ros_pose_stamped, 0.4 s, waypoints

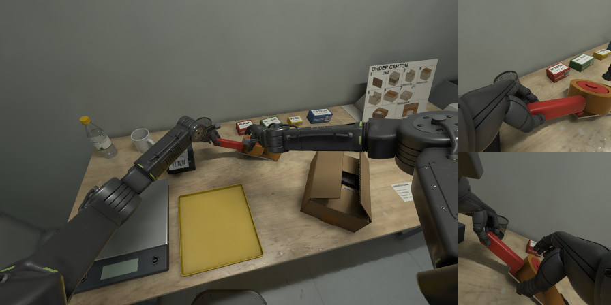R 629 -75 1041, 22 29 -93, 97 1 23, 66, tips 13 0 104, 17 79 105, 4 79 105, -10 79 102, -22 77 91. L 672 44 995, -1 -48 -88, -98 -15 9, 16, tips 14 -26 104, 18 -55 106, 3 -54 104, -10 -53 101, -23 -50 92. Base. Head 0 49. Camera 134 -1 1540, 66 0 -75, 0 -100 0
right_pose: {position: {x: 0.6291, y: -0.0751, z: 1.0412}, orientation: {x: -0.679, y: -0.710, z: -0.183, w: 0.023}}
right_gripper: {position: 0.0661}
right_thumb: {thumb_x: 0.0128, thumb_y: 0.0000, thumb_z: 0.1043}
right_index: {index_x: 0.0173, index_y: 0.0785, index_z: 0.1055}
right_middle: {middle_x: 0.0035, middle_y: 0.0789, middle_z: 0.1050}
right_ring: {ring_x: -0.0105, ring_y: 0.0793, ring_z: 0.1019}
right_little: {little_x: -0.0224, little_y: 0.0770, little_z: 0.0909}
left_pose: {position: {x: 0.6719, y: 0.0441, z: 0.9948}, orientation: {x: 0.742, y: -0.622, z: 0.158, w: 0.193}}
left_gripper: {position: 0.0160}
left_thumb: {thumb_x: 0.0140, thumb_y: -0.0257, thumb_z: 0.1039}
left_index: {index_x: 0.0183, index_y: -0.0546, index_z: 0.1063}
left_middle: {middle_x: 0.0031, middle_y: -0.0539, middle_z: 0.1040}
left_ring: {ring_x: -0.0104, ring_y: -0.0530, ring_z: 0.1014}
left_little: {little_x: -0.0234, little_y: -0.0502, little_z: 0.0918}
base: {forward: 0.0000, left: 0.0000, turn_left: 0.000}
head: {pan: 0.000, tilt: 0.849}

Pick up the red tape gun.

right_pose: {position: {x: 0.6777, y: -0.0015, z: 0.9636}, orientation: {x: -0.669, y: -0.719, z: -0.177, w: 0.057}}
right_gripper: {position: 0.0662}
right_thumb: {thumb_x: 0.0129, thumb_y: 0.0001, thumb_z: 0.1043}
right_middle: {middle_x: 0.0035, middle_y: 0.0792, middle_z: 0.1050}
right_ring: {ring_x: -0.0105, ring_y: 0.0791, ring_z: 0.1019}
right_little: {little_x: -0.0231, little_y: 0.0798, little_z: 0.0894}
left_pose: {position: {x: 0.6721, y: 0.0456, z: 0.9960}, orientation: {x: 0.734, y: -0.599, z: 0.201, w: 0.251}}
left_gripper: {position: 0.0017}
left_thumb: {thumb_x: 0.0131, thumb_y: -0.0536, thumb_z: 0.0919}
left_index: {index_x: 0.0162, index_y: -0.0316, index_z: 0.0966}
left_middle: {middle_x: 0.0031, middle_y: -0.0477, middle_z: 0.1018}
left_ring: {ring_x: -0.0101, ring_y: -0.0496, ring_z: 0.1004}
left_little: {little_x: -0.0233, little_y: -0.0501, little_z: 0.0918}
base: {forward: 0.0000, left: 0.0001, turn_left: 0.001}
head: {pan: -0.002, tilt: 0.849}
